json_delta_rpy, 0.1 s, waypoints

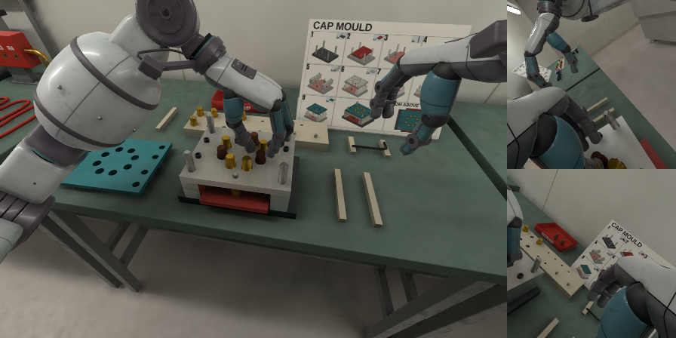R 605 -219 193, 12 2 -99, 98 15 12, 70, tips 22 13 153, 33 103 155, 9 103 154. L 615 13 132, -1 -12 -99, 11 99 -12, 20, tips 21 -38 153, 34 -79 155, 9 -78 154. Base. Camera 260 5 412, 71 4 -70, 6 -100 0

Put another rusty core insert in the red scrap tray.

{"right": {"position": {"x": 0.1, "y": 0.3, "z": -0.2}, "rotation": {"roll": 0.4, "pitch": -0.1, "yaw": -0.8}, "thumb": {"thumb_x": 0.1, "thumb_y": -0.3, "thumb_z": 0.0}, "index": {"index_x": 0.0, "index_y": 0.2, "index_z": 0.0}, "middle": {"middle_x": 0.0, "middle_y": 0.2, "middle_z": 0.0}}, "left": {"position": {"x": 3.1, "y": -0.2, "z": -19.9}, "rotation": {"roll": 0.0, "pitch": 0.1, "yaw": 0.0}, "grip": 0.11, "thumb": {"thumb_x": 0.0, "thumb_y": -0.4, "thumb_z": 0.2}, "index": {"index_x": 0.0, "index_y": 9.1, "index_z": 0.1}, "middle": {"middle_x": 0.0, "middle_y": 6.3, "middle_z": 0.1}}, "base": {"forward": 0.0, "left": 0.1, "turn_left": 0.0}}
